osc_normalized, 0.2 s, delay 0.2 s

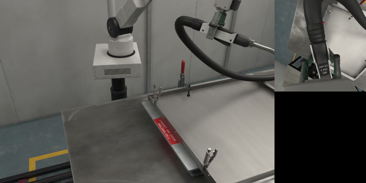R 366 -743 528, -24 -2 -97, 64 75 -18, 42. Base. Camera 10 -1653 840, 7 86 -51, 100 -8 -1

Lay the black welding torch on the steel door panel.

[0.000, 0.000, 0.000, 0.000, 0.000, 0.000, 0.48, 0.023, 0.004, -0.003]
